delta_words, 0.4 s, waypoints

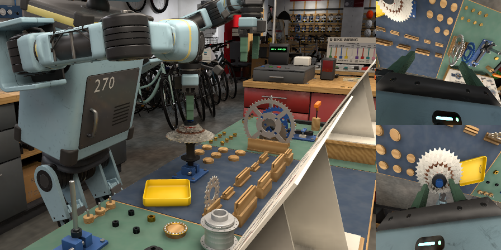R 5 251 1075, 0 100 0, 0 0 -100, 50. L 201 93 1209, 0 100 0, 45 0 89, 110. Camera 451, 0 26 97, 100 0 0

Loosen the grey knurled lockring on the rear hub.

R down 4 cw 18 open 3 L right 0
